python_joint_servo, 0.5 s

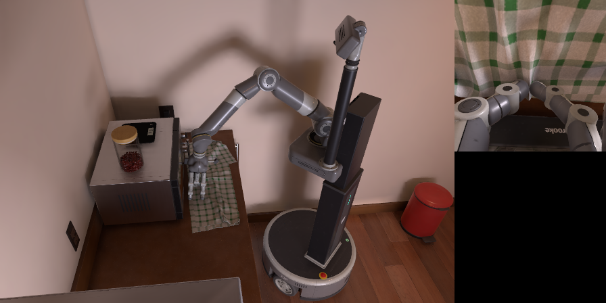R joints -38 46 24 87 -38 48 -79, 455 539 941, 11 15 -98, -74 67 2, 0, tips 0 -14 177, 30 107 171, 0 9 179, -30 112 167. Torso joints 805. Camera -479 1373 2166, 50 -58 -64, -77 -64 -1
arm.servo_j([-0.655, 0.806, 0.411, 1.525, -0.665, 0.830, -1.382])
arm.gripper.move(0.000)
arm.move_thumb(0.000, -0.014, 0.177)
arm.move_index(0.030, 0.107, 0.171)
arm.move_middle(0.000, 0.009, 0.179)
arm.move_ring(-0.030, 0.112, 0.167)
torso.move(0.805)

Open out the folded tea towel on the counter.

arm.servo_j([-0.642, 0.776, 0.424, 1.556, -0.653, 0.834, -1.387])
arm.move_thumb(0.000, -0.006, 0.174)
arm.move_index(0.030, 0.111, 0.168)
arm.move_middle(0.000, -0.002, 0.175)
arm.move_ring(-0.030, 0.100, 0.174)
